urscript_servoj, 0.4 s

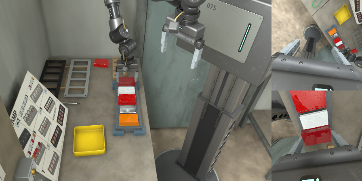R joints 31 82 -106 124 -20 -40 54, 134 -452 98, 0 0 -100, 78 -62 0, 90. L joints 138 -4 -97 118 -55 36 -139, 314 -40 541, 0 0 -100, 0 -100 0, 110. Torso joints 943. Base. Camera 890 315 967, -55 -51 -66, -71 70 6
servoj([0.5361, 1.4322, -1.8525, 2.1705, -0.3422, -0.6945, 0.9357]) # right
rq_move(47) # right
servoj([2.4002, -0.0743, -1.6939, 2.0607, -0.9570, 0.6250, -2.4273]) # left
rq_move(0) # left
set_torso([0.943])
set_base([0.000, 0.000, 0.0000])

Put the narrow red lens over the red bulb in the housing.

servoj([0.4885, 1.4332, -1.8726, 2.1184, -0.2447, -0.6563, 0.8986]) # right
rq_move(64) # right
set_base([0.000, 0.000, 0.0003])
